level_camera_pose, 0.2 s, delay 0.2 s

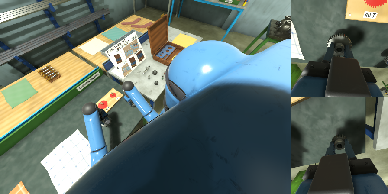R -112 734 371, 0 100 -1, 67 0 74, 33. L -306 721 209, 0 100 -1, 67 0 74, 34. Base. Camera 804, 0 87 50, 100 0 0
R472684343500600499567500574033 L424680302500600499567500574034 B500500500

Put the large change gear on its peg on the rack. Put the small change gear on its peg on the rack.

R465681348499600500567500574000 L417676318500600500567500574024
